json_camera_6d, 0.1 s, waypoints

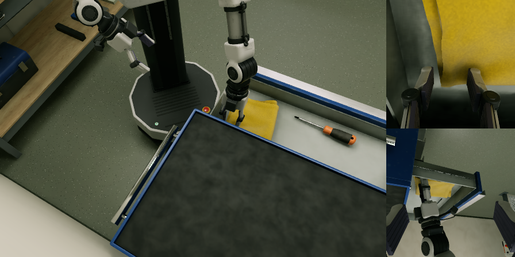R -132 -216 908, 63 41 66, 7 -87 48, 96. L 125 -23 1002, -5 66 75, 90 35 -25, 41. Camera 1766, -5 -48 -88
{"right": {"position": [-0.132, -0.216, 0.908], "rotation": [-0.776, 0.258, 0.575, 0.065, -0.875, 0.480], "gripper": 0.096}, "left": {"position": [0.125, -0.023, 1.002], "rotation": [0.425, -0.662, 0.618, 0.904, 0.350, -0.246], "gripper": 0.041}}

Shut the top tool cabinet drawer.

{"right": {"position": [-0.132, -0.216, 0.908], "rotation": [-0.777, 0.257, 0.575, 0.066, -0.875, 0.480], "gripper": 0.096}, "left": {"position": [0.125, -0.028, 0.995], "rotation": [0.424, -0.661, 0.619, 0.904, 0.350, -0.246], "gripper": 0.041}}
